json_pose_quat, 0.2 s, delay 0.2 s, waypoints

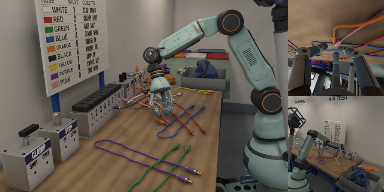R 395 170 55, -32 36 -88, -78 -63 3, 21, tips 0 -34 147, 10 6 147, -9 5 147. Base. Camera 179 1203 461, 28 -91 -30, -96 -29 -1
{"arm": {"position": [0.395, 0.170, 0.055], "rotation": [0.094, -0.871, 0.423, 0.230], "gripper": 0.021, "thumb": [0.000, -0.034, 0.147], "index": [0.010, 0.006, 0.147], "middle": [-0.009, 0.005, 0.147]}, "base": [0.000, 0.000, 0.000]}

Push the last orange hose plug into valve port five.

{"arm": {"position": [0.394, 0.170, 0.050], "rotation": [0.094, -0.871, 0.423, 0.231], "thumb": [0.000, -0.034, 0.146], "index": [0.010, 0.006, 0.146], "middle": [-0.010, 0.004, 0.147]}}
